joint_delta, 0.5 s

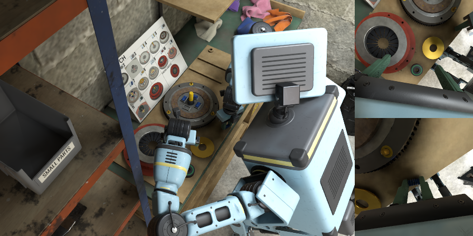R joints 141 25 -102 131 -81 76 -51, 340 -68 30, 0 0 -100, -42 -91 0, 27. L joints 151 59 -92 126 112 -79 5, 422 190 172, 15 -30 -94, -89 -45 0, 110. Torso joints 305. Base. Camera 89 724 1237, 31 -48 -82, -84 -55 0

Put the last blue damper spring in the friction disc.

R516505522497531515492473
